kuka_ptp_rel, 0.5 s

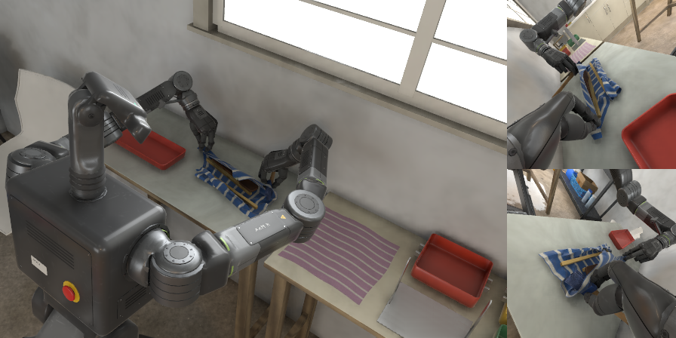R joints 91 19 -77 46 115 -86 -92, 614 -98 819, 9 5 -99, -43 90 1, 3, tips 17 42 122, 26 61 127, 8 60 127, -10 42 56, -22 41 51. L joints 79 25 -44 47 92 -95 -79, 620 189 819, 0 -9 -100, 10 99 -9, 0, tips 12 -47 124, 25 -48 125, 7 -57 129, -10 -43 56, -22 -42 51. Torso joints 180. Base. Camera -319 -608 1757, 65 41 -64, 58 -81 7

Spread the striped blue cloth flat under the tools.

R: GRIP(0.0)
L: PTP_REL {A1 -0.55, A2 0.79, A3 0.26, A4 1.08, A5 0.17, A6 -0.18, A7 0.19}
